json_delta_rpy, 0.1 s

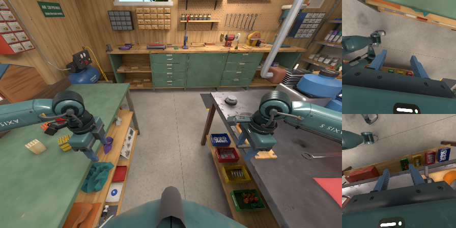R 377 -277 189, 0 0 -100, 100 1 0, 53. L 377 271 191, 0 0 -100, 100 1 0, 65. Base. Head 0 40. Camera 115 -1 585, 77 0 -64, 0 -100 0

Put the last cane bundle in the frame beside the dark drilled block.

{"base": {"forward": 26.8, "left": -4.0, "turn_left": 3.2}}
